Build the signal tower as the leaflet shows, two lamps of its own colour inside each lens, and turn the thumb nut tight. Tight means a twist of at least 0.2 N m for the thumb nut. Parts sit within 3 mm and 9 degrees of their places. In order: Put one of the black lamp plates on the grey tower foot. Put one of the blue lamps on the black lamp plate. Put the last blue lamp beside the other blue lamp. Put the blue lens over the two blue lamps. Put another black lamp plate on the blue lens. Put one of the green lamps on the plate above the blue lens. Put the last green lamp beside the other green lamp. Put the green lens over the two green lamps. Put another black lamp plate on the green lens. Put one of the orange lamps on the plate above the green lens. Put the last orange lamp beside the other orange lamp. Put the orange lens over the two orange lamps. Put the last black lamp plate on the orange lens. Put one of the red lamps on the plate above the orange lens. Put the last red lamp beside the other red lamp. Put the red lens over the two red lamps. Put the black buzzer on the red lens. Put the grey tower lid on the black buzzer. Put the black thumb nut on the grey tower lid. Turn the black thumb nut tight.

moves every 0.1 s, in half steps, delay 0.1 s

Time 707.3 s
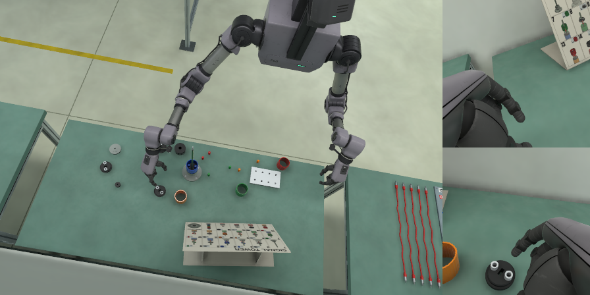C565 R461843362532593479439503421048t515503625i524590626m505543574r489540566l473537559e501796463 L657824360470595505506496600014t515474625i522433626m505457574r489460566l473463559e683811456

R459522476500528500500
R475514485500518500500
R486508492499510503500
hold
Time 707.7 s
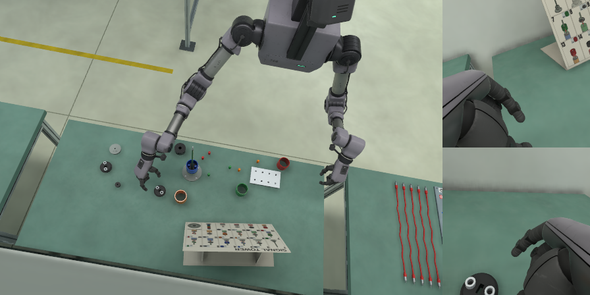C565 R454846358528593475428503430048t515503625i524590626m505543574r489540566l473537559e503794456 L657824360470595505506496600014t515474625i522433626m505457574r489460566l473463559e683811456

hold
hold
hold
R512514493
R520530483
